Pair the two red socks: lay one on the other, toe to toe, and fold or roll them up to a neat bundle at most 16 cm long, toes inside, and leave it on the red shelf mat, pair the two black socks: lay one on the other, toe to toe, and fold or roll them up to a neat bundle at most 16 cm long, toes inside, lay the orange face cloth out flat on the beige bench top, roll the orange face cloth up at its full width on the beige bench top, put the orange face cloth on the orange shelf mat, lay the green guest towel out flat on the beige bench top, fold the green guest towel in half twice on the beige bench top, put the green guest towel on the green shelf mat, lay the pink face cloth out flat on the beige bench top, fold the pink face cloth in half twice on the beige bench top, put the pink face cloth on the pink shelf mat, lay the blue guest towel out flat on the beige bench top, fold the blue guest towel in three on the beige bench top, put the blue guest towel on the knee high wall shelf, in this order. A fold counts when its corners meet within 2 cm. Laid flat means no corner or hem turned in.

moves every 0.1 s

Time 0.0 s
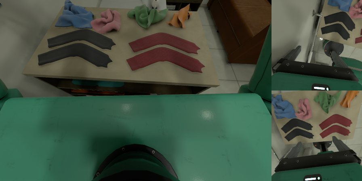C567 R481490369500600500600500502110e540477310 L356484326500600500600500502110e436471304 E499568

R501499498 L501499499
E492495
E470481
R502500499 E439462
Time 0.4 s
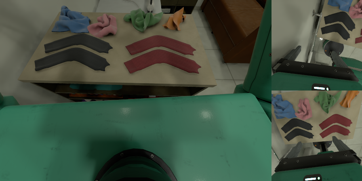C564 R472491367500600500600500508110e535478312 L350485316500600500600500508110e432472299 E495566

E405441
E378423
E359411
E352407
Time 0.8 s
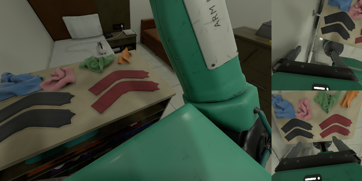C545 R412495332500600500582500557110e494482316 L331489227500600500582500557110e410477253 E465547

E356410
E372420
R502499500 E398437
E433458
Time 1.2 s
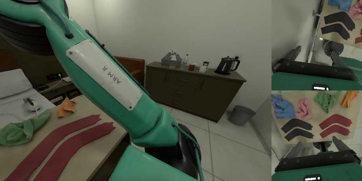C528 R375501277500600500546500589110e454488301 L354495146500600500546500589110e411482206 E437529

hold
hold
hold
hold
hold
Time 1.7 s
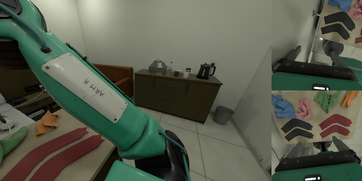C523 R370503261500600500534500594110e446490294 L365497128500600500534500594110e414484195 E430525

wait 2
E506501
E519501
E540503
E565504
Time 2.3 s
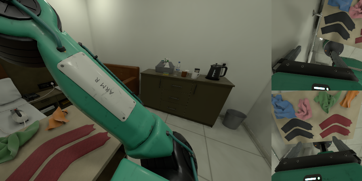C524 R374503273500600500544500590110e453490299 L356497142500600500544500590110e411484203 E436525

E590506
E612507
E632509
E650510
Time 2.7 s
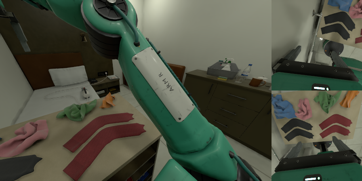C526 R409502326500600500581500559110e491489312 L332496219500600500581500559110e410483247 E464527

E664511
E673512
E679512
E681512
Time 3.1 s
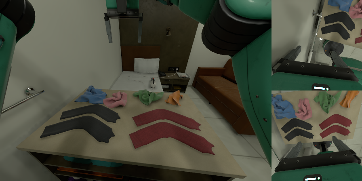C529 R499501360500600500599500488110e549488294 L369495335500600500599500488110e445482302 E507530

E678512
E671511
E661511
E646510
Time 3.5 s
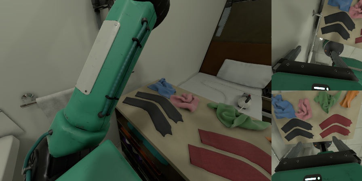C531 R587500325500600500565500424110e579487242 L473494394500600500565500424110e508481318 E549533

E628509
E607507
E584505
E559504
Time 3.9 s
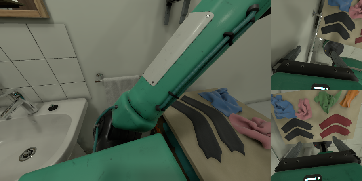C533 R619499276500600500525500403110e576486205 L548493387500600500525500403110e546481305 E575535

hold
hold
hold
hold
hold
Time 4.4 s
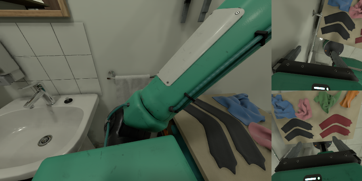C533 R623499266500600500517500401110e574486199 L561493383500600500517500401110e551480300 E580535

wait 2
E498500
E484502
E458505
E426509
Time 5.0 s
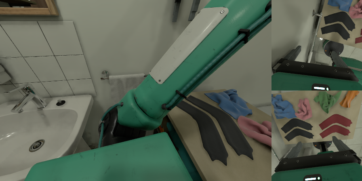C534 R619499278500600500527500404110e576486206 L546493388500600500527500404110e544480306 E574536

E395513
E370516
E352519
E344520
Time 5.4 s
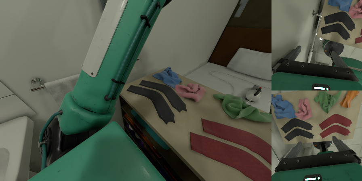C537 R584498329500600500568500426110e579485246 L468492394500600500568500426110e505479320 E547539

E346519
E359517
E380515
E409511
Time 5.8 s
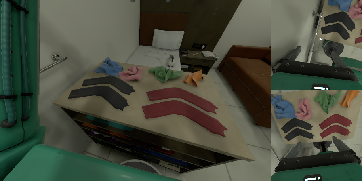C542 R502496363500600500599500485110e551483295 L372490341500600500599500485110e447477306 E508544

E444507
hold
hold
hold
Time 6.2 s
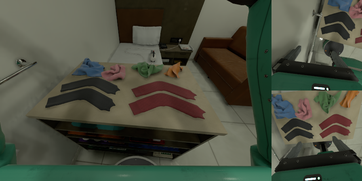C543 R484496363500600500600500499110e542483302 L358490322500600500600500499110e437477299 E500545

hold
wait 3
R501498498 L502497498
R501494498e498497502 L502494498e500496501
R502490499e499492502 L501489499e500491502
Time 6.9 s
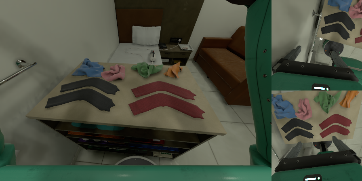C543 R484496362500600500600500500110e541484302 L358490322500600500600500500110e437478298 E500545

R502486499e499487502 L501485499e499487502
R502483498e498485502 L501482499e499484502
R501479498e497483501 L501479498e499481501
R501475499e494482501 L501475498e498480501
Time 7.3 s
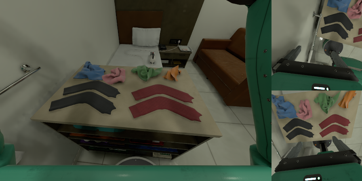C543 R484496362500600500600500500110e541483302 L358490322500600500600500500110e437477298 E500545

R501473499e492481501 L502473499e497479501
R501475498e495481501 L501474499e498479501
R501477498e496480500 L501476499e498479501
R502478498e497481501 L502477498e499480501
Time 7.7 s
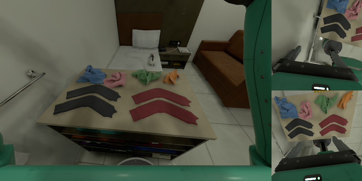C543 R484494363500600500600500499110e540484302 L358488322500600500600500499110e436478298 E500545

R502478499e497481501 L502478498e499480501
R502478499e497481501 L501478499e499480501
R501479498e499482503 L501479499e500480502
R501479498e499482503 L501478498e499480502
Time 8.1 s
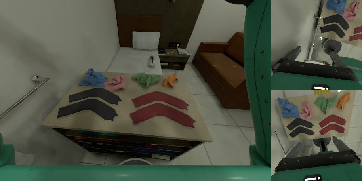C543 R484494362500600500600500500110e540484302 L358489322500600500600500500110e437478298 E500545

R501478499e496481501 L502477499e499480502
R501478498e498481502 L502477499e499480502
R501478498e498481502 L501477498e499480502
R502477499e497480501 L501477498e499479501
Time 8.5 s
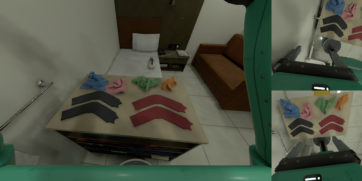C543 R484494363500600500600500499110e540484302 L358488322500600500600500500110e437478298 E500545

R502476498e496480501 L501476499e499479501
R502478498e499481503 L502478498e499480501
R502479498e498482503 L502478498e499480502
R502478499e496482501 L502477499e499480501
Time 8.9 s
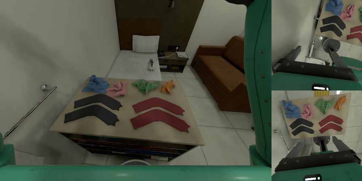C543 R484494363500600500600500500110e540484302 L358488322500600500600500499110e437478298 E500545

R501478498e496481501 L501477499e498480501
R501480498e499483504 L501479498e499481502
R501479498e498482502 L501478498e499481502
R502478499e498482502 L502478499e499480502
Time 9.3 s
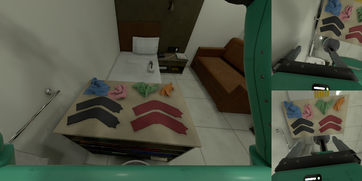C543 R484494363500600500600500499110e540484302 L358488322500600500600500499110e437478298 E500545

R502478498e499481503 L502478499e499480502
R502478498e498481502 L502477498e499480501
R502478498e497481502 L501477498e499480501
R501478498e497482502 L501478498e499480501
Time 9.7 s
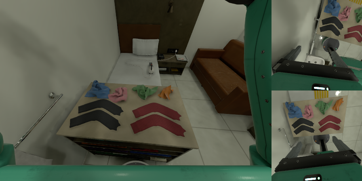C543 R484494362500600500600500500110e540484302 L358488322500600500600500499110e437478298 E500545

R501479498e498482503 L501479498e499481502
R502481498e501482503 L502481499e500481503
R502485498e504482503 L502484499e502482503
R502489499e502487503 L502488499e501487503
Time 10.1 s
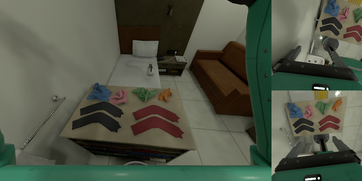C543 R484496362500600500600500500110e542484302 L358490322500600500600500500110e437478298 E500545

R502493499e498495502 L502492498
R502497498e496501501
hold
hold
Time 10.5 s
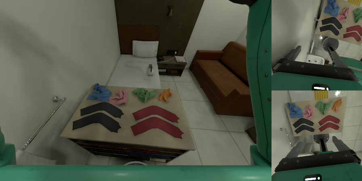C543 R484496362500600500600500500110e542483302 L358490322500600500600500499110e438477298 E500545

hold
hold
R502499498
R501500499500500501500
R498502499500501502500
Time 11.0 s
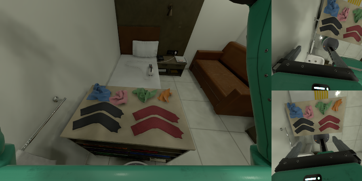C543 R484496363500600500600500500110e542483302 L358490322500600500600500500110e438477298 E500545

R495505500499502504500
R492508501498503506500
R490510502497503508500
R486512502496504510500
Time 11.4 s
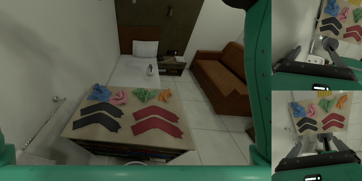C543 R480500364491600497600508496110e544485304 L358490322500600500600500499110e438477298 E500545

R483514501495506512500
R481514500493508513500
R478513500491509515500
R475512499489510517500
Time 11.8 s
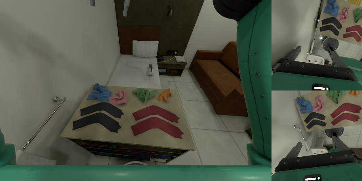C543 R471506365472595489595526483110e547489310 L358490322500600500600500499110e438477298 E500545

R474510497487511518500e514522520
R474507495484513519500e515525521
R474503494480515520500e516526520
R474498494476516521500e517527520
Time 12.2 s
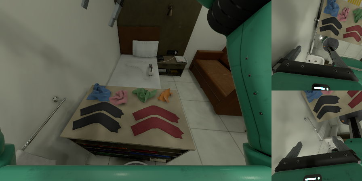C543 R459509363444579476579543457110e554498317 L358490322500600500600500499110e437477298 E500545

R477491494473517522500e518530520
R481485495468517521500e520533519
R487480498464517521500e521535519
R494476502460517520500e523537518
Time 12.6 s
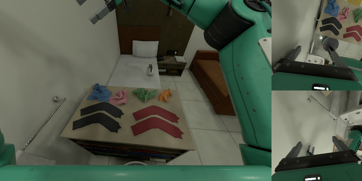C543 R449504362417544466551535421110e564511325 L358490322500600500600500500110e438477298 E500545

R503476506455516519500e525542516
R513477510450513517500e528545514
R524483514447510515500e532548512
R533491518444507514500
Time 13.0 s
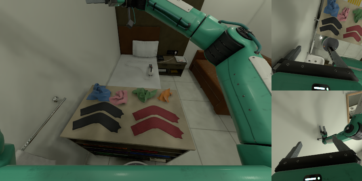C543 R454496367405497470530479407110e576528330 L358490322500600500600500500110e437477298 E500545

R541500520441504513500
R546507522439501512500e540554498
R549514522439498512500e539557493
R551522521438496513500e539555488 Le498503502
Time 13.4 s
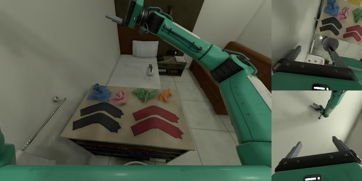C543 R472498377408461493537418456110e594550329 L358490322500600500600500499110e437477298 E500545

R550531520437494513500e539552483
R547538516439492513500e536550479
R542548512443492513500e530552476
R536550507449492513500e525549474 L500499499
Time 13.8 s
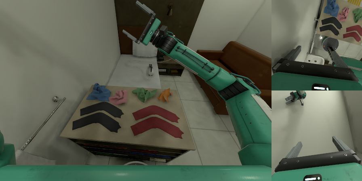C543 R492515385416453526554425539110e610572320 L358490322500600500600500500110e437477298 E500545

R531554503453493513500e521546473
R528557501456494513500e519544472
R526560501459497511500
R525566503463501508500
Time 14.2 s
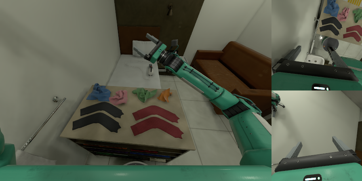C543 R505540386421463549559478578110e619592307 L358490322500600500600500500110e437477298 E500545

R525572504466504505500e512535468
R525578503469507503500e511532467
R526579500470509502500e509529466
R527579495471510502500e508528465
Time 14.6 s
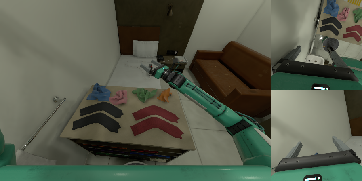C543 R516574388428488569566520572110e624607292 L358490322500600500600500500110e437477298 E500545

R529580491471511501500e509524465
R532584489470513497500e508519468
R532577492472514490500e506510479
R530563497476512483500e502501494
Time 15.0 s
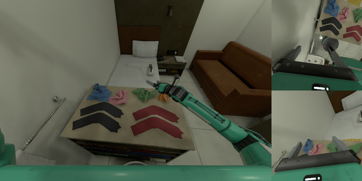C543 R530609384443523579579543544110e628615279 L358490322500600500600500500110e437477299 E500545

R526547499479508480500e499496506
R524538497481506480500e498494511
R525533494482505481500e498493512
R525529490482504481500e498493511
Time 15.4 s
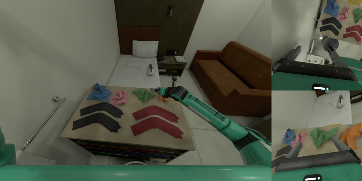C543 R541628383463559572593528525110e628613281 L358490322500600500600500499110e437477298 E500545

R525524486482503483500e497494511
R524521483481503485500e497495510
R524518482481504487500e496497509
R523515480481507491500e496499507
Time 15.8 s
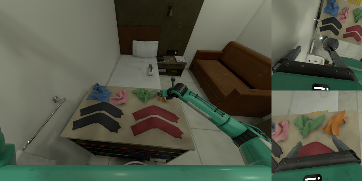C543 R552638377483583553598511515110e627611284 L358490322500600500600500500110e437477298 E500545

R522513479482511495500e496502504
R520511478482514497500e495504502
R518509478483517499500e494506501
R517508478484519501500e494508499
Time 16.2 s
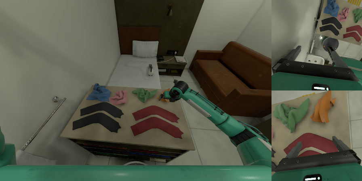C543 R560643369494594534600508496110e626612285 L358490322500600500600500500110e437477298 E500545

R515507478485519501500e494509498
R513506480486518501500e494508498
R511504482488516501500e495507498
R509503484490514500500e496506498
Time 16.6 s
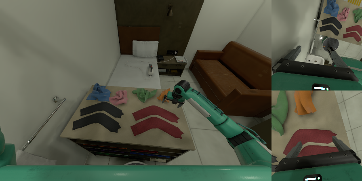C543 R567646359499599512593505465110e624616283 L358490322500600500600500500110e437477298 E500545

R507502486492511500500e496505499
R505501488493509500500e497504499
R504501491495507500500e497504500
R503500494497505500500
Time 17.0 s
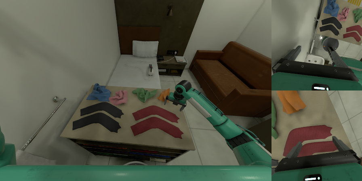C543 R569647354500600502587501452110e623617282 L358490322500600500600500499110e437477298 E500545

R502500496
R501499498499501500500
hold
hold
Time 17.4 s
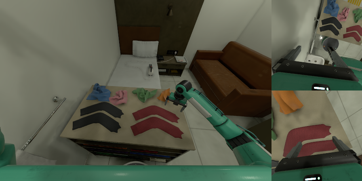C543 R570647353500600500586500449110e623618282 L358490322500600500600500500110e437477298 E500545

hold
R499499499
hold
R499498498
R499498498
hold
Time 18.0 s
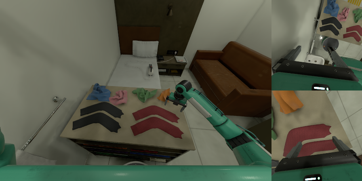C543 R570647353500600500586500449110e623618282 L358490322500600500600500499110e437477298 E500545

hold
hold
Le501491489
Le501484478
Le499482475
